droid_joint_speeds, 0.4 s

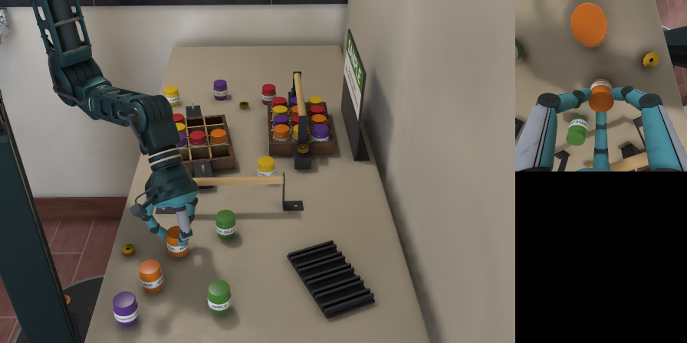R joints 70 1 102 -12 -65 -162, 189 -357 894, 0 0 -100, -6 100 0, 32, tips 0 -25 151, 22 13 152, -20 11 152. Torso joints 807. Base. Camera -4 -1166 1632, 34 74 -59, 91 -42 -1

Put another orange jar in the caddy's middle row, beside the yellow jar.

[-0.05, 0.01, 0.45, 0.04, -0.45, -0.11, 0.89, 0.000, 0.005, -0.005, -0.007, -0.005, -0.010, 0.010, -0.005, -0.007, 0.000, 0.000, 0.000, 0.000]
